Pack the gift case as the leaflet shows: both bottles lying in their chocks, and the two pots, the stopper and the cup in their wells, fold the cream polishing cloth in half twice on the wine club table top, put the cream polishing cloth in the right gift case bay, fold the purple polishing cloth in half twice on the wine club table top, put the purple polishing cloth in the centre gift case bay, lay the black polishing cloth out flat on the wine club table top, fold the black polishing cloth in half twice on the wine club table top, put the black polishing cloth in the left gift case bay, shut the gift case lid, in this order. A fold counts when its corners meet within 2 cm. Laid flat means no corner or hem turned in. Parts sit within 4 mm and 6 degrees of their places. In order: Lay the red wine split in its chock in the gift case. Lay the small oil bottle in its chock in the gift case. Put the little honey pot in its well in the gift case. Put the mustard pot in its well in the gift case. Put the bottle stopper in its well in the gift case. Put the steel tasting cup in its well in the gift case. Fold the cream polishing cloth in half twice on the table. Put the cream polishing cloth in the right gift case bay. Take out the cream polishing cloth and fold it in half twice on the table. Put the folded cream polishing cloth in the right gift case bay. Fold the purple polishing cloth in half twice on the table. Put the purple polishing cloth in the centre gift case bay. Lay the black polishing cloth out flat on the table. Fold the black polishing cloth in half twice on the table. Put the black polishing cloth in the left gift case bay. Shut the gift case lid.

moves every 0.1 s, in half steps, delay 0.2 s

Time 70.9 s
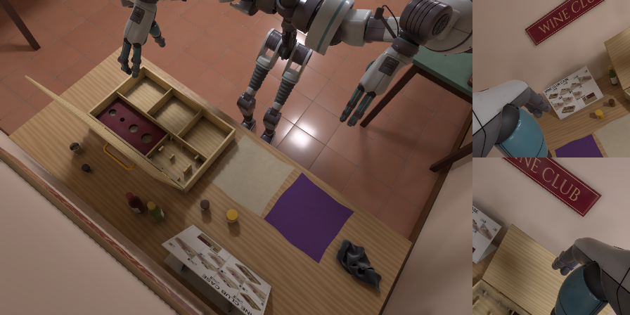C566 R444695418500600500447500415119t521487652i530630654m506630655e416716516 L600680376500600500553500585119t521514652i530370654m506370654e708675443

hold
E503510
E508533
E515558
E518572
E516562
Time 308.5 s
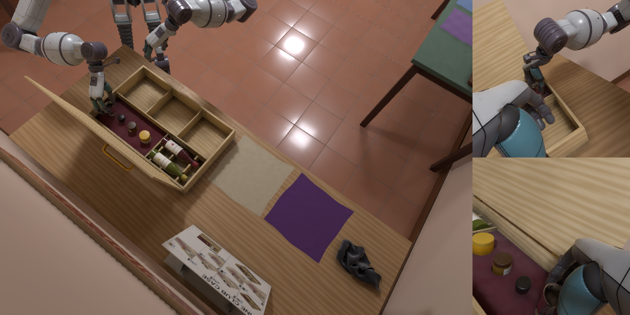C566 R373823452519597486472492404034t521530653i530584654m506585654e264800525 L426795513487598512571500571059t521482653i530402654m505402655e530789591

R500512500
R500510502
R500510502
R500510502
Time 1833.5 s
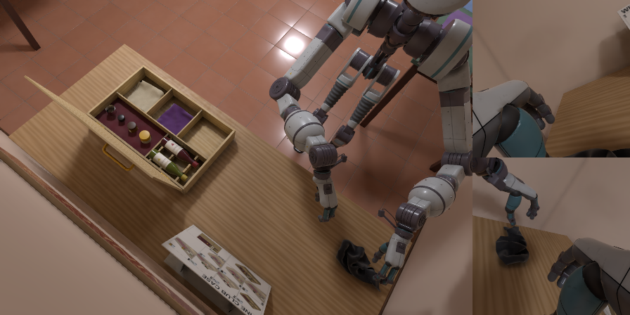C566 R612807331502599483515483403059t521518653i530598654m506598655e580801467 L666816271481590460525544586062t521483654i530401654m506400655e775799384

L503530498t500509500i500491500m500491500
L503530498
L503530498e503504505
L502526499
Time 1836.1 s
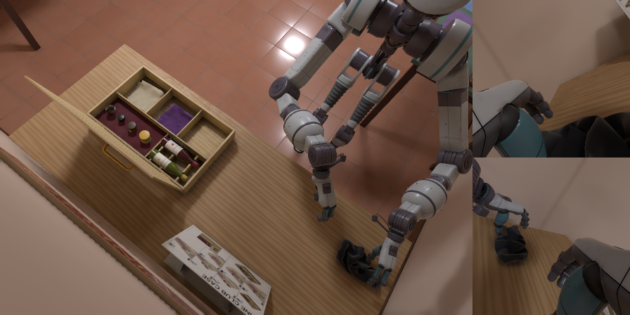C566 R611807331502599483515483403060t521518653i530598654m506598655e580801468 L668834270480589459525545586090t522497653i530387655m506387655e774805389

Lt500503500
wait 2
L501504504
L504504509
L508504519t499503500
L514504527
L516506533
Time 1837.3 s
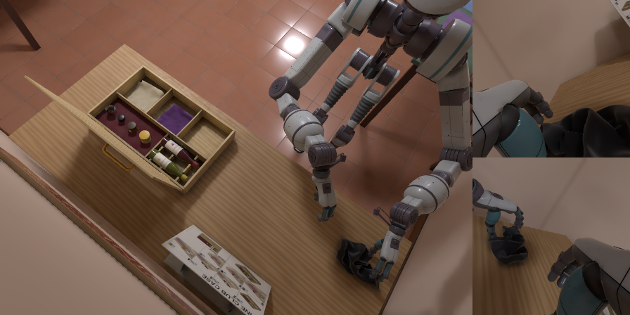C566 R611807331502598483515483403060t521518653i530598654m506598655e580801468 L672834278480589458524546586090t521496654i530387655m506387655e780806393

L505506535t500504499
L499506537t500505499
L497506537
L497504537
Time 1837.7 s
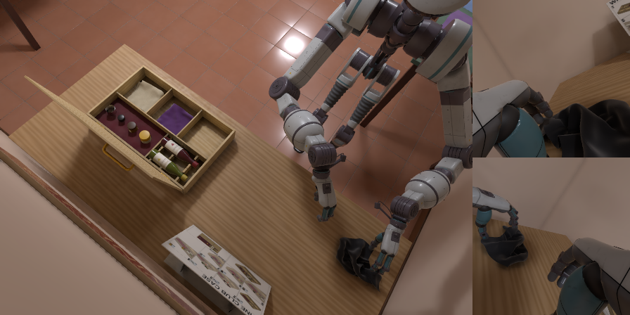C566 R611807331502599483515483403060t521518653i530598654m506598655e580801468 L674834285480589458525546586089t521496653i530387655m506387655e785807397

L497506537
L492506537t500504500
L485506535
L480506531
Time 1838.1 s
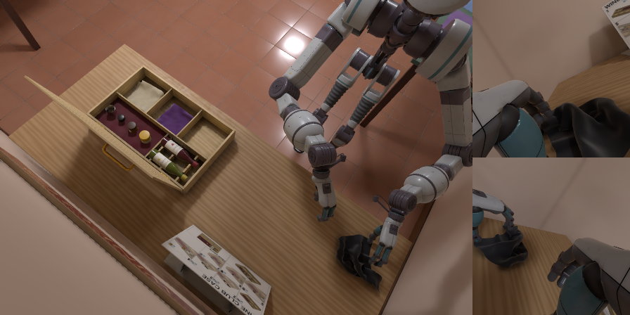C566 R611807331502599483515483403060t521518653i530598654m506598655e580801468 L673834292480589458525546586090t521497653i530387655m506387655e787809400

L476506529t501504500
L476506529
L476506532t502504500
L478506528
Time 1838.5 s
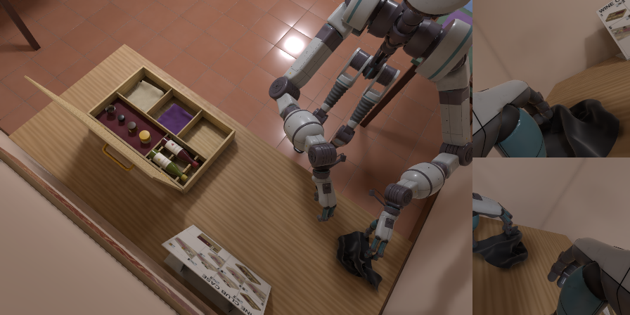C566 R611807331502599483515483403060t521518653i530598654m506598655e580801468 L670834298480589459525545586091t520497653i530387655m506387655e786811402

L483504522
L488506514
L493506507t502503499
hold
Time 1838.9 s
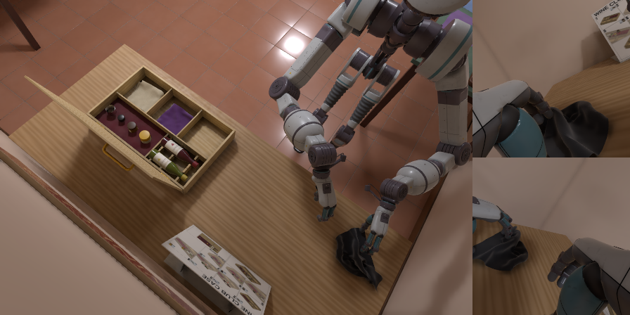C566 R611807331502599483515483403060t521518653i530598654m506598655e580801468 L666833303480589459525545586092t521498654i530387655m506387655e784814404

hold
Lt502502500
R504502499499502498500i500501500m500501500 L500500500
R510504497498504497500 L499494498
R518506497498506497500t500499500i500502500 L500486497t501501500
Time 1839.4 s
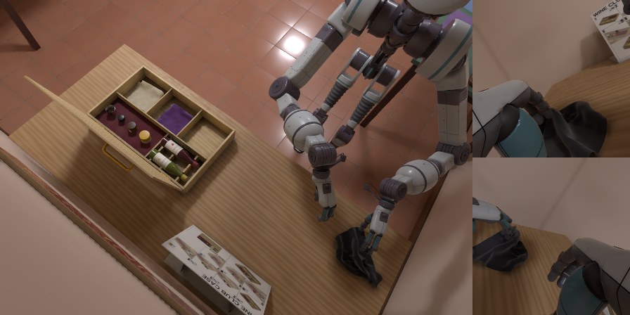C566 R611807331502599483515483403060t521518653i530598654m506598655e580801468 L665834304480589459525545586092t521499653i530387655m506387655e783814404

R524506495496508498500m500501500 L500476497t499499500
R529508496495508496500t500498500m500502500 L501472494t499498500
R531510495495508496500 L501470492500502500500
R529510496497508495500t501498500i500501500 L504472485t499498500i500501500m500501500
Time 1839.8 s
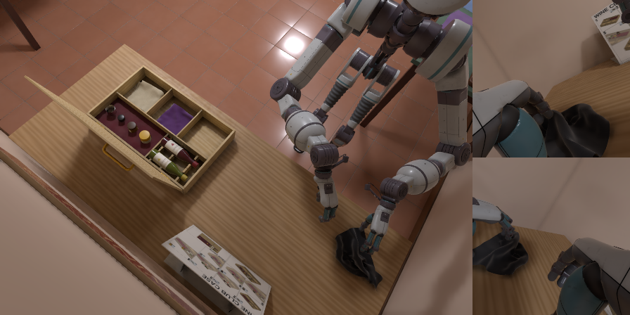C566 R614808330503598481511481402062t521517653i530599654m506599655e582803468 L665831303480589458525546586093t523500653i530387655m506387655e784814403

R529508496497508495500 L508472477503498500500e503480480
R528510495496508498500i500502500m500501500 L511474467503496500500t499497500i500502500e498478477
R530508494496508498500t500499500 L513472459503496500500t500498500i500501500m500501500
R529510492497506500500t500499500 L515476455504496499500t500497500i500501500
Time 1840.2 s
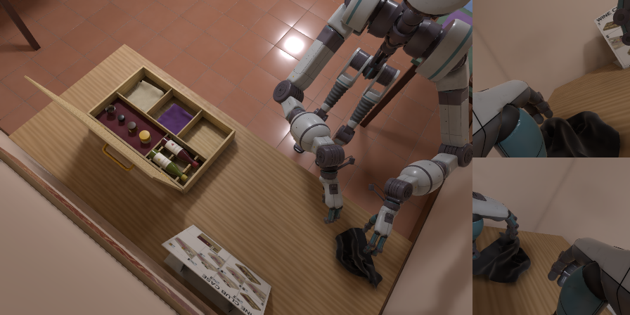C566 R620810329505597478504478403065t521516653i530600654m506601655e587807468 L666825300480589459525545586090t522498653i530387655m506387655e784811400

R529510492497506500500 L514472451504494499500t500499500m500501500
R529510492496506498500t500499500m500501500 L516472450503494498500t500498500i500501500
R531508492496508498500 L517472451503494498500m500502500
R529506492497508500500t500499500i500501500 L517472451504494499500t500498500m500501500
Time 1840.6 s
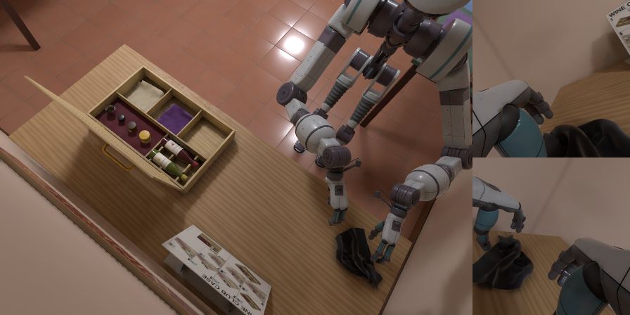C566 R626812328505597476499476403066t522515653i530602654m506601655e591810467 L669820291482590461522543588087t522495653i530388654m506388655e782807395

R530506494497506500500t500499500 L517474448504494499500i500502500m500502500
R531508492496506498500m500501500 L517474448i500501500m501500500
R531508492496506498500t500499500e522512497 L516478450502494499500t500495501i500503501m500502500
R533508491496506501500e523510494 L515482452503494498500t500498500i500502500
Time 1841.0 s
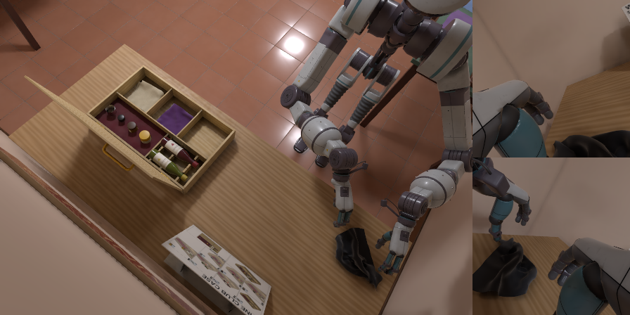C566 R632813326505596473494473404068t521514653i530602654m506602655e597812466 L673814281484592463519540590084t522494653i530389654m506389655e779803389

R535508487496506501500e527508490 L514486454504494499500t500497500m500501500
R537510483496508498500e534508488 L513492456503496500500t500492500i500505500m500502500
R538510481496508498500 L510500459503496500500t499500500i500501500m500503500
R541510481497508500500 L508506463503494498500t500498500i500502500m500502500
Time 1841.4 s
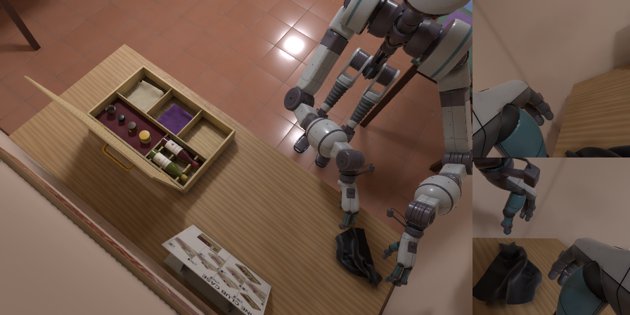C566 R639815324505595470490471405069t521513653i530602654m506603655e602815465 L676810271486593465516537592079t522491653i530392655m506391655e775799384

R542510480497506500500e530500484 L506508464503494498500t500503500m500502500
R543510477496506498500e513490481 L507506465503496500500t500501500i500501500m500502500
R541512478496508498500e499482478 L508504467503496500500
R544510479496508498500e497476475 L507504465503496500500t500499500i500502500m500503500
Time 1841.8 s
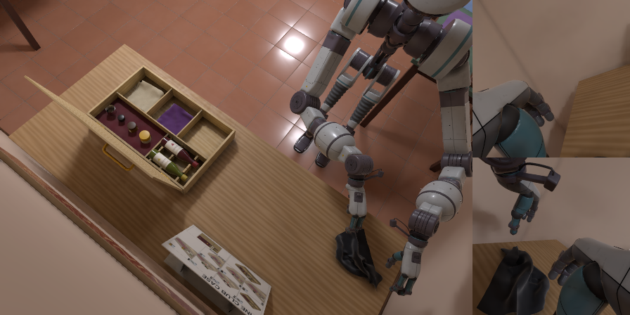C566 R647817320504595468485469406069t521513653i530602654m506603655e609816462 L678811263488594467513534593074t521488653i530395655m506393655e771798381

R543506477497506500500e498474472 L507506465503494498500t500496500i500503500m500501500
R537504479497506500500e499474474 L505504469t500499500i500501500m500501500
R524506485e496480481 L502506479502496499500t500496500i500502500m500502500
R514502492499502498500e495488489 L502502486t500501500i500499500m500501500
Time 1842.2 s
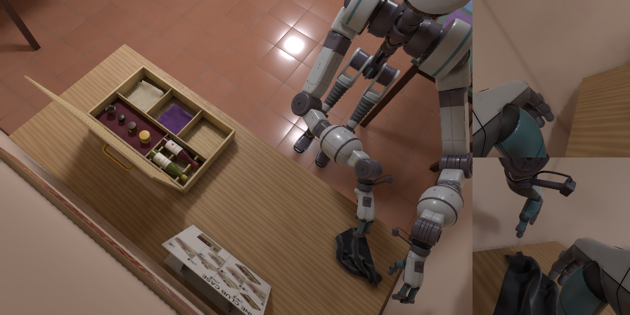C566 R656819315503594466479467408069t521513653i530602654m506603655e609811457 L679812256489594469510532594072t521488653i530396655m506396655e766796379

Re495494496 Li500499500
Li500499500
hold
hold
